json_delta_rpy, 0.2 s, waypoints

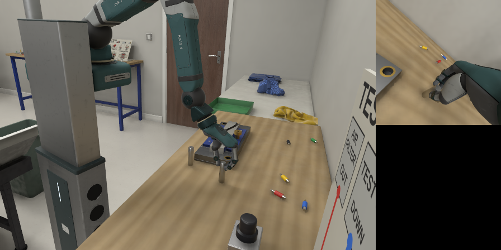R 132 -513 69, 0 0 -100, 11 -99 0, 15, tips 15 31 124, 21 62 125, 4 61 126. Base. Camera -550 -836 490, 77 53 -36, 58 -81 4

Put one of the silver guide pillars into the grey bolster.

{"arm": {"position": {"x": -0.1, "y": 0.3, "z": 0.8}, "rotation": {"roll": -0.2, "pitch": -0.1, "yaw": 0.8}, "grip": 0.00, "thumb": {"thumb_x": 0.5, "thumb_y": 11.9, "thumb_z": -3.7}, "index": {"index_x": -0.4, "index_y": -6.7, "index_z": -2.2}, "middle": {"middle_x": -0.1, "middle_y": -4.6, "middle_z": -1.8}}}
